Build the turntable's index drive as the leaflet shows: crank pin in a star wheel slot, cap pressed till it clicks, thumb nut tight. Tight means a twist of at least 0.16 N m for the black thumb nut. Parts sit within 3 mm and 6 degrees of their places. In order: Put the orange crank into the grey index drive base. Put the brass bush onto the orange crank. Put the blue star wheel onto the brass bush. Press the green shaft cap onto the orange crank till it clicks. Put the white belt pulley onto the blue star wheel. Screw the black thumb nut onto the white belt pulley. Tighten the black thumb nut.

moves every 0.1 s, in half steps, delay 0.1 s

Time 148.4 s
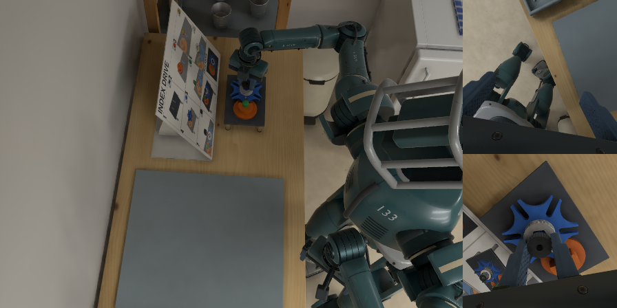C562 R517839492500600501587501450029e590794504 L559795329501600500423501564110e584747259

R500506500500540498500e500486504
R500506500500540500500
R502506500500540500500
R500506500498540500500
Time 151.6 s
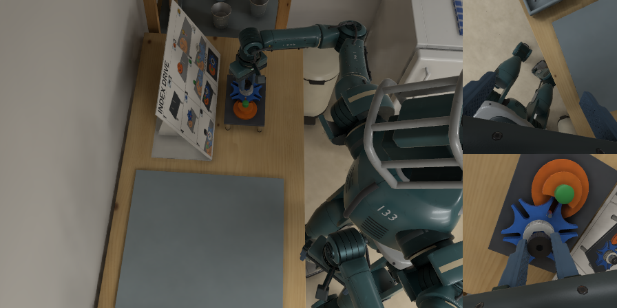C562 R517839491500600499416500446029e590793504 L559795329501600500423501564110e584747259

R502506500498540500500e502490502
R502506500500540500500
R502506500500540500500
R502504500500540498500
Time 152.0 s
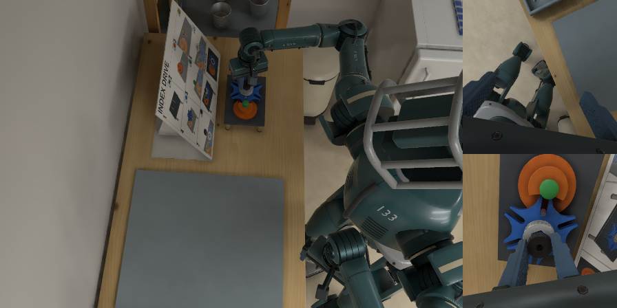C562 R517839491500600499404499471029e591792504 L559795329501600500423501564110e584747259

R502504500500540498500
R502506500500540500500
R502506500500540500500
R502506500498540500500e500510496
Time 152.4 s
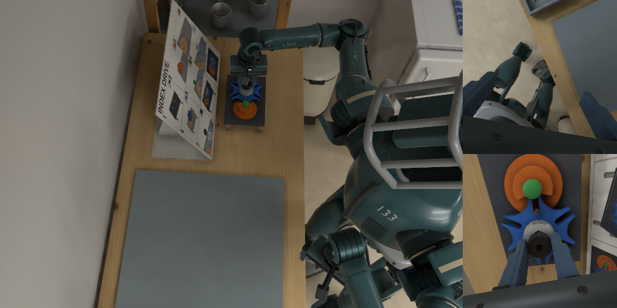C562 R517839491499600499400499499029e591792504 L559795329501600500423501564110e584747259

R502506498498540500500
R502506498500540500500
R502506498500540498500
R502506498500540498500e500508498
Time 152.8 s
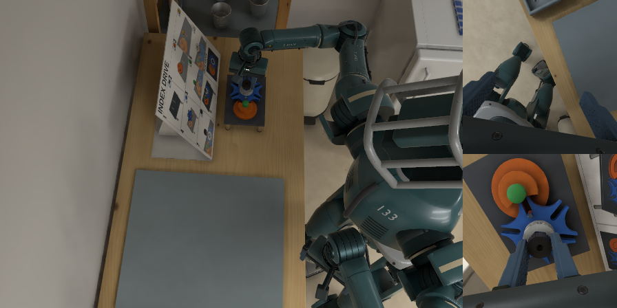C562 R516839491499600499404499527029e591793504 L559795329501600500423501564110e584747259

R502506498498540500500
R502506498498540500500
R502506500500540500500
R502504500500540498500e498508498
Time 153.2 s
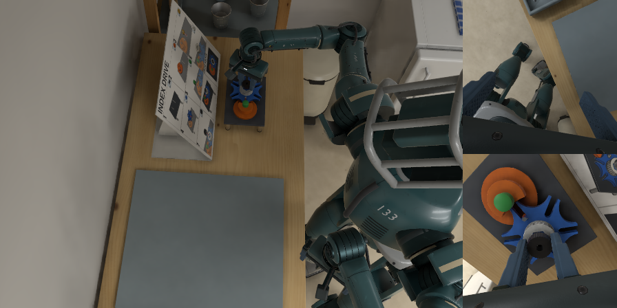C562 R516839491499600499415499553029e591794504 L559795329501600500423501564110e584747259

R502506500500540498500
R502506498500538500500
R500506498498524500500
hold
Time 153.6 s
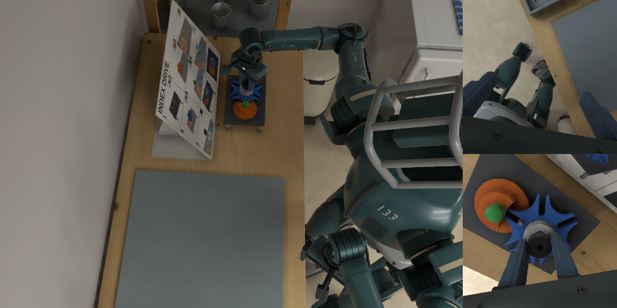C562 R516839491499600500432499573029e590795503 L559795329501600500423501564110e584747259

hold
R500504498
R500502498500500500514
R500502498500500500512
hold
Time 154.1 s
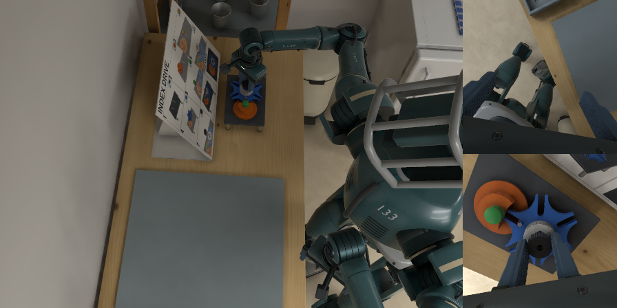C562 R516839491499600500433499574034e590795503 L559795329501600500423501564110e584747259

hold
R500500500500498500500
R500500500500478500500
R500498500500452500500e498498502
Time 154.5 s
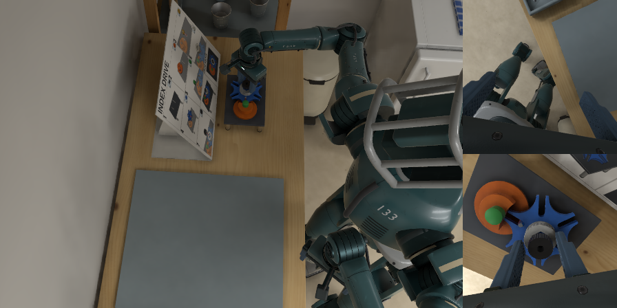C562 R516840491499600499432499573041e590795503 L559795329501600500423501564110e584747259

R500498500500424500500
R500500502500404500500e500492502
R500500502500394500500
R500500500500392500500e500490502
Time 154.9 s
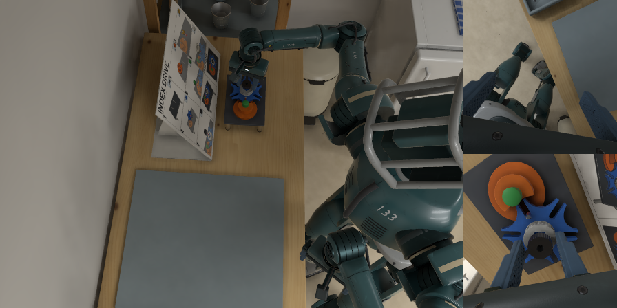C562 R517839491499600499403500525041e591794504 L559795329501600500423501564110e584747259

R500500500500392500500
R500500500500394500500e500492502
R500500500500394500500
R500500500500392500500e500492502
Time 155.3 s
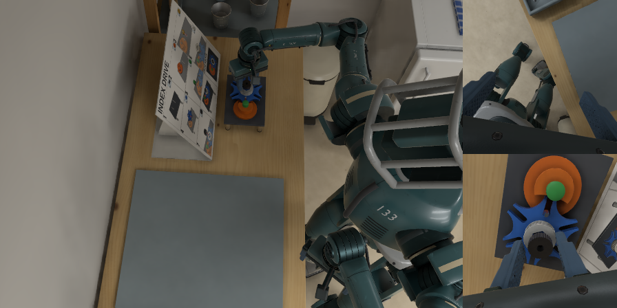C562 R517839491501600499413500450041e591791505 L559795329501600500423501564110e584747259

R500500500500392500500
R500500500500394500500e500494502
R500500500500394500500
R500500500500392500500e500494500
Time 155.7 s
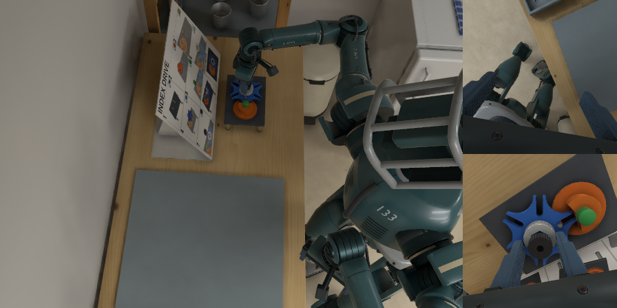C562 R518839491502600499472500404041e591789505 L559795329501600500423501564110e584747259

R500500500500392500500
R500500500500392500500e502494500
R500500500500394500500
R500500498500394500500e500494502
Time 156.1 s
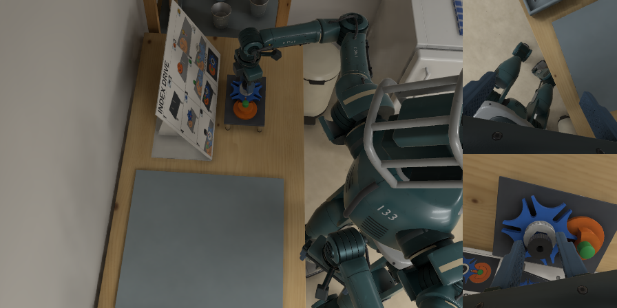C562 R518839492501600501547500412041e590787505 L559795329501600500423501564110e584747259

R500500498500392500500
R500500500500392500500e500496500
R500500500500394500500
R500500500500394500500e500496500
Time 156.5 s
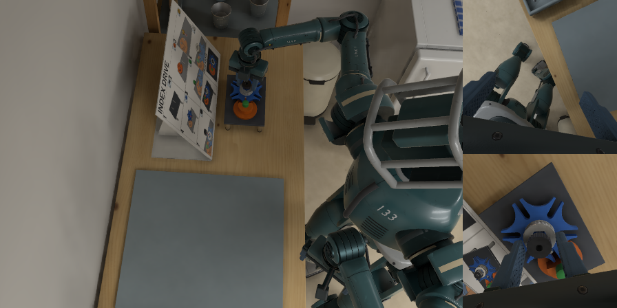C562 R517839492500600502595500469041e590785506 L559795329501600500423501564110e584747259

R500500500500392500500
R498500500498392500500e500496502
R500500500500394500500
R500500502500394500500e500496500
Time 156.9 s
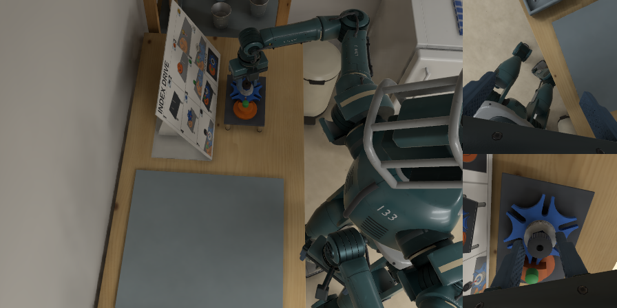C562 R516840492499600501590500544041e591784506 L559795329501600500423501564110e584747259

R502500500500392500500
R502502500500396500500e500496500
R502500500500416500500
R500498502500442500500
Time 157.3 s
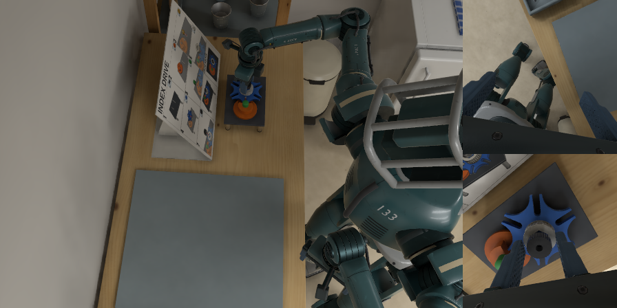C562 R516840492499600500537500593041e591782506 L559795329501600500423501564110e584747259

R500500502500470500500
hold
R500500500500498500500
hold
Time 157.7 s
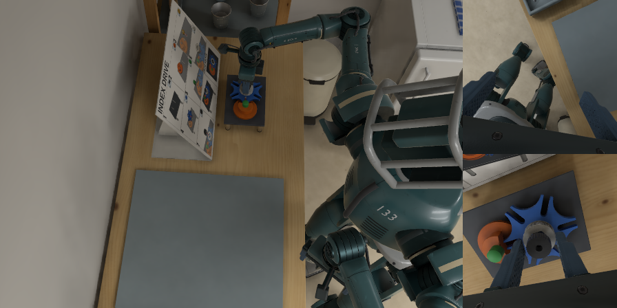C562 R516839492498600500518500598041e591782506 L559795329501600500423501564110e584747259

hold
R500500500500500500493
hold
R500500500500500500493
R500500500500500500493
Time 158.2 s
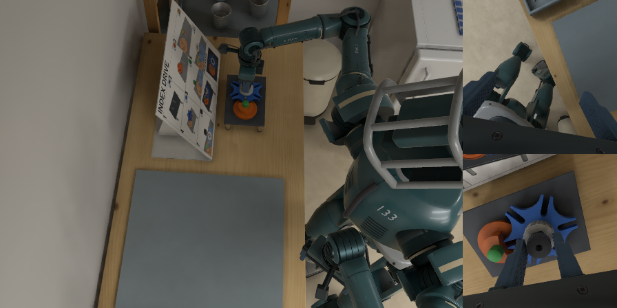C562 R516839492498600500517500598034e591782506 L559795329501600500423501564110e584747259

R500500500500500500493
hold
hold
R500500500502502500493
R500500502502502500504
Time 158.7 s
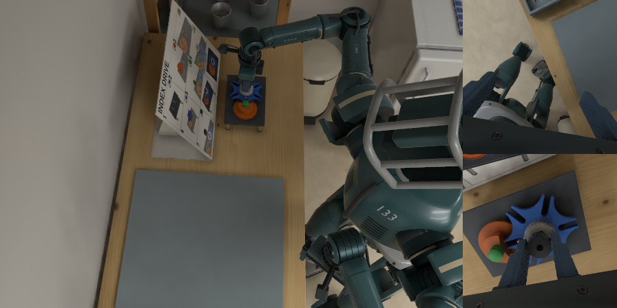C562 R516839492498600500517500598028e591782506 L559795329501600500423501564110e584747259

R500500502500500500500
hold
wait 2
R500500500500516500500e498508498
R500500500500530500500
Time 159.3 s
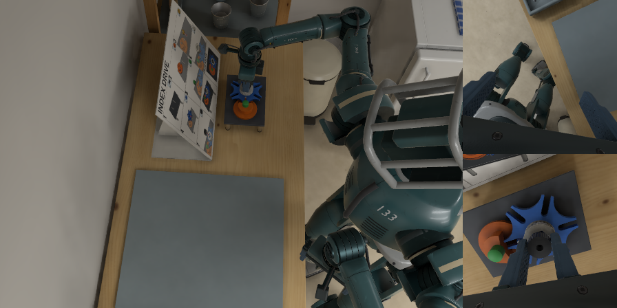C562 R516839492498600500518500598028e591782506 L559795329501600500423501564110e584747259

R500502500500538500500
R500502500500540498500
R500502500500540498500
R500502502500538500500e500506500
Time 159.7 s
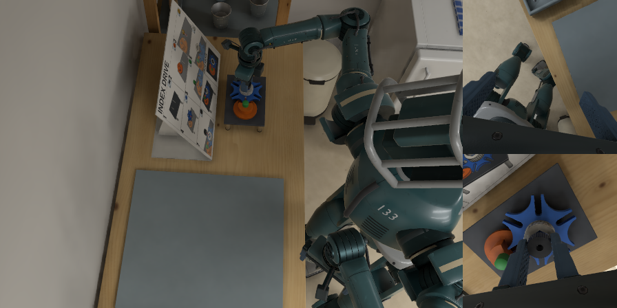C562 R516839492499600500545500590028e591782506 L559795329501600500423501564110e584747259

R500502502500538500500
R500502502500538500500
R500502502500538500500
R500502500500540500500e498504500
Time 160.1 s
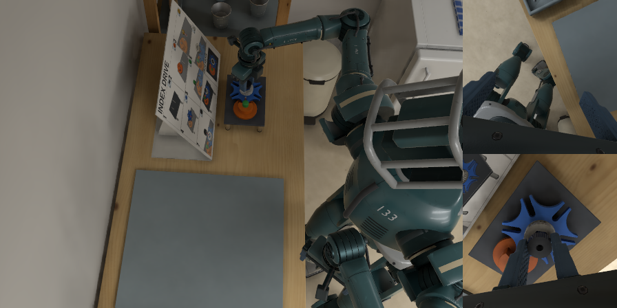C562 R516839492499600500567501574028e591783506 L559795329501600500423501564110e584747259

R500502500500540500500
R500502502500538500500
R500502502500538500500e498504498
R500502502500538500500
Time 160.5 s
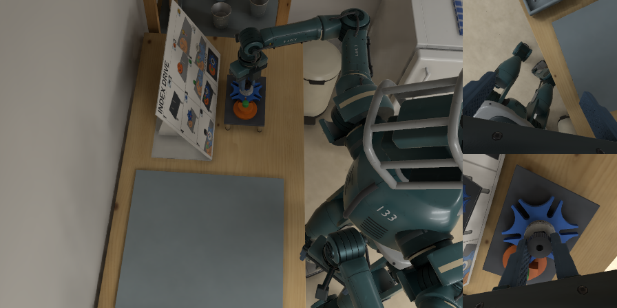C562 R516839492499600501585500553028e591783506 L559795329501600500423501564110e584748259

R500502502500538500500
R500502502500538498500
R500502502500540498500e498506500
R500502502500540500500
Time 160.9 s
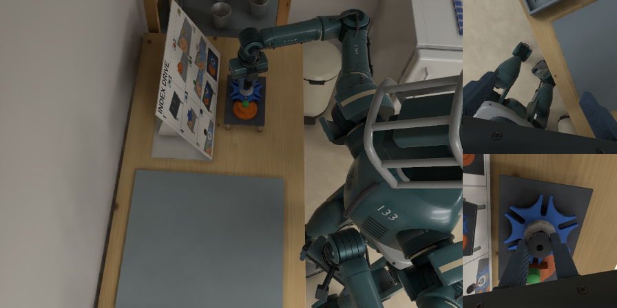C562 R517839492499600501596500527028e591784506 L559795329501600500423501564110e584747259

R500502502500538500500
R502502500500538498500
R500502502500538498500e498504500
R500504502500538498500
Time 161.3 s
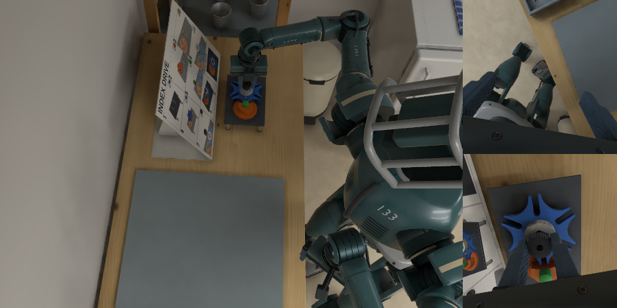C562 R517839492500600501600500499028e591784506 L559795329501600500423501564110e584747259

R500504502500538498500
R502504502500540498500
R502504502500540500500e500506500
R502504502500538500500
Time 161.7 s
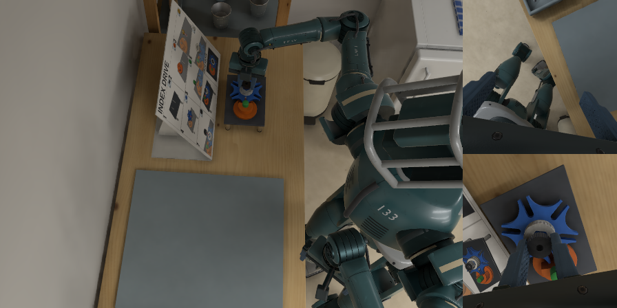C562 R517839492500600501596500472028e591785506 L559795329501600500423501564110e584747259

R502504502500538498500
R502504502500538498500
R502504502500538498500e500506498
R502504502500538498500
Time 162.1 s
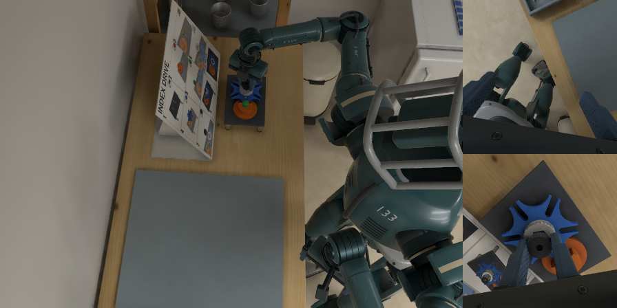C562 R517839492500600501585500447028e591785506 L559795329501600500423501564110e584747259

R502504502500540500500
R502504502500540498500
R502504502500538498500e500506500
R502504502500538500500
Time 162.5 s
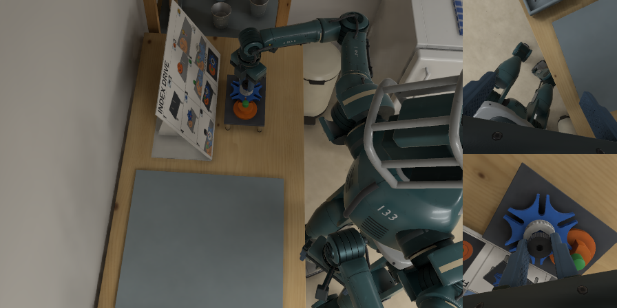C562 R517839492501600501566500425028e591786505 L559795329501600500423501564110e584747259

R504504502500538500500
R504504500500538498500
R504504500500538498500e500506500
R502504500500538500500
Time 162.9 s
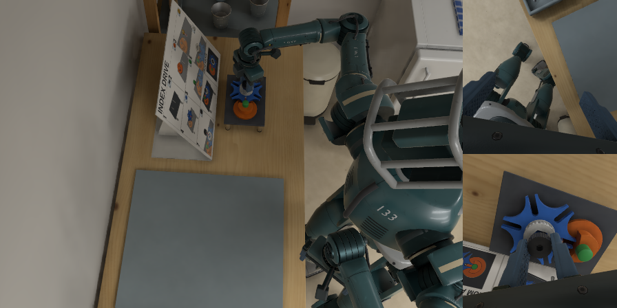C562 R517839492501600501543500410028e591787505 L559795329501600500423501564110e584747259

R502502500500538498500
R504502500500536498500
R504502500500524500500
hold
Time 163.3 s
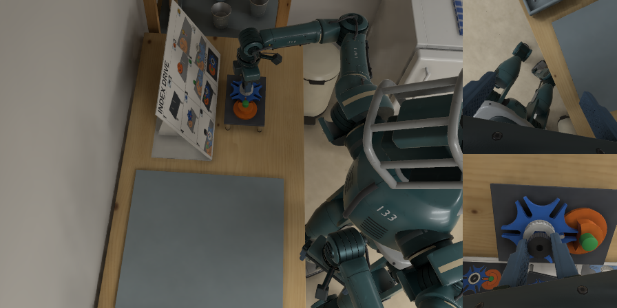C562 R518840492501600500519500402028e591787505 L559795329501600500423501564110e584747259

hold
R502504500500516498500e500506498
R502504500500530498500
R502504500498538500500
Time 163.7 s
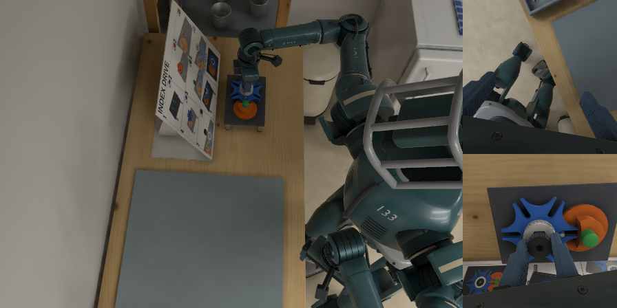C562 R518840491501600500509500400028e591788505 L559795329501600500423501564110e584747259

R504504500500538500500
R504504500500540498500e502508500
R504504500498540498500
R502504500500540498500
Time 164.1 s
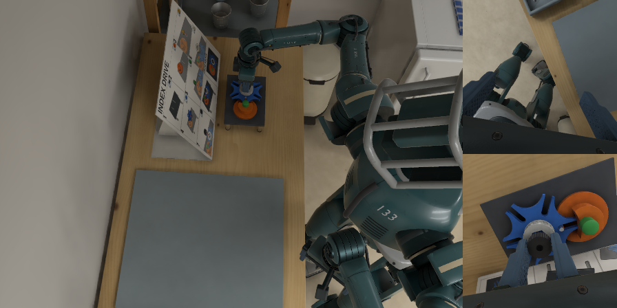C562 R518840491501600500481500402028e591788505 L559795329501600500423501564110e584747259

R502504500500538498500
R502504500498538500500e502506498
R504506500500540500500
R504504498500540500500
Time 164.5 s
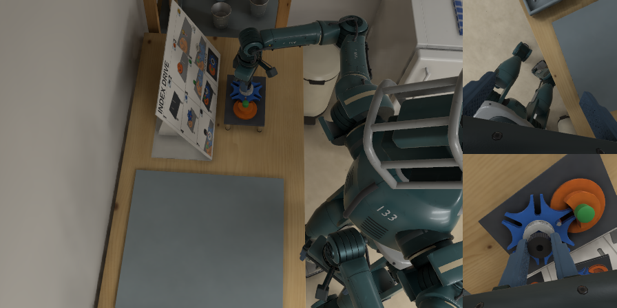C562 R517840491501600500455500411028e591789505 L559795329501600500423501564110e584747259

R502504498498540498500
R502504498498538498500e500508498
R502506498500538500500
R502504498500540500500
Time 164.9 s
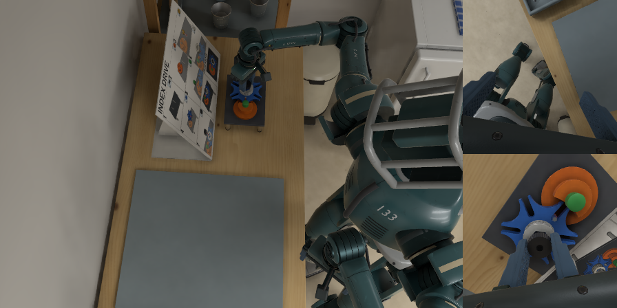C562 R517840491501600499431500427028e591790505 L559795329501600500423501564110e584747259

R502504498498540500500
R502504498498538500500e500508498
R502504500498538500500
R502504500498540500500
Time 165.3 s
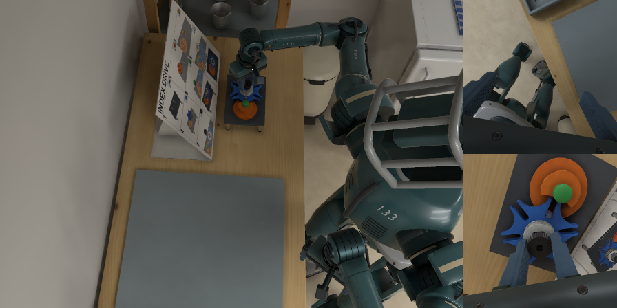C562 R517840491500600499414500449028e591791505 L559795329501600500423501564110e584747259

R500504500498540500500e500506498
R500504500500540500500
R500504500500538500500
R500504500498538500500e500508498
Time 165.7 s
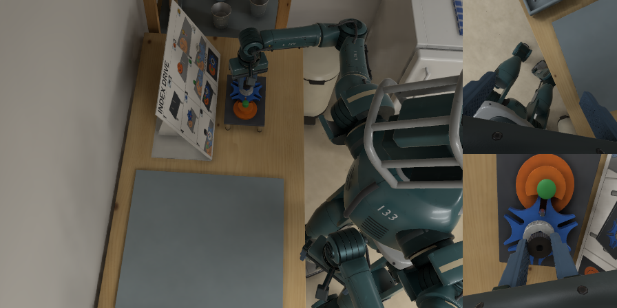C562 R517840491500600499403500476028e590792504 L559795329501600500423501564110e584747259

R502504500500540500500
R500504498500540500500
R500504498500540500500
R500504498500538500500e500508498
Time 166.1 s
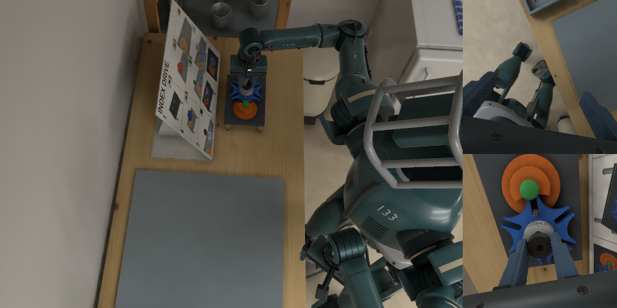C562 R517840491500600499400500504028e590793504 L559795329501600500423501564110e584747259

R500504498498538500500
R500504498498538500500
R500504498500540500500
R500504498500540500500e500508498
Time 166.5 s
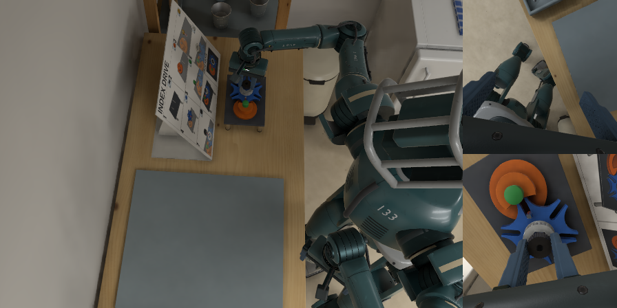C562 R516840491499600499405500532028e590793504 L559795329501600500423501564110e584747259

R500502498500538500500
R500502500500538500500
R500502500500538500500
R500504500500540500500e500510498
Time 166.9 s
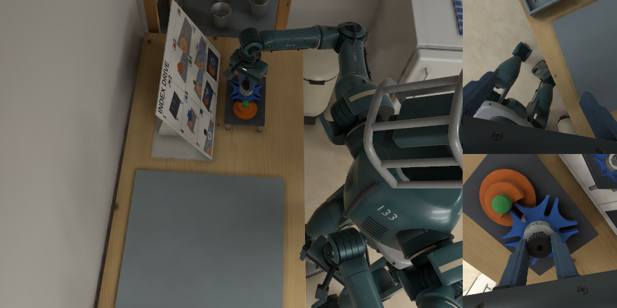C562 R516840491499600499418500557028e590794504 L559795329501600500423501564110e584747259

R500504500500540500500
R500504500500540500500
R500504500500536500500
R500504500500522500500
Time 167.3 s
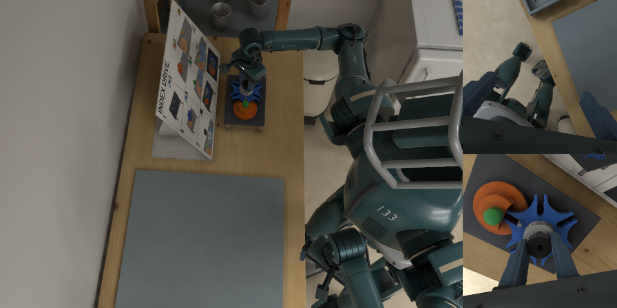C562 R516840491499600500438500578028e590796503 L559795329501600500423501564110e584747259

hold
R500504500500502500500
hold
hold
